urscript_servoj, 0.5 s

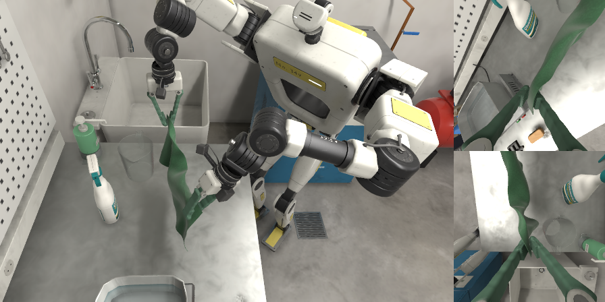R joints 159 28 -113 99 -75 32 106, 575 -201 276, 6 9 -99, 81 -59 0, 2. L joints 129 21 -84 82 -72 -8 46, 738 70 226, 44 -29 -85, -85 17 -50, 2. Torso joints 427. Camera 1050 401 969, -54 -41 -73, -66 74 8
servoj([2.7808, 0.4851, -1.9725, 1.7252, -1.3123, 0.5654, 1.8488]) # right
rq_move(252) # right
servoj([2.2531, 0.3585, -1.4604, 1.4277, -1.2635, -0.1344, 0.8080]) # left
rq_move(252) # left
set_torso([0.427])

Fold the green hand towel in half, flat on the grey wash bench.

servoj([2.7237, 0.4801, -2.0322, 1.6914, -1.3274, 0.6463, 1.7100]) # right
rq_move(255) # right
servoj([2.4175, 0.2562, -1.7258, 1.2204, -1.2480, 0.1748, 0.5369]) # left
rq_move(255) # left
